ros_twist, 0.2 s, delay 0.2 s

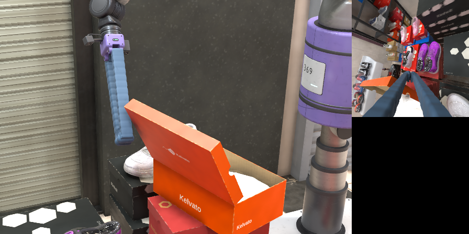R 891 147 879, 11 65 -75, 3 -76 -65, 0. Camera 1370 1567 1598, -38 -83 -40, -91 40 2

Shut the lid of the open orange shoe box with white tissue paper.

twist: {linear: {x: -0.163, y: -0.057, z: 0.034}, angular: {x: 0.00, y: 0.00, z: 0.00}}
gripper: {position: 0.000}
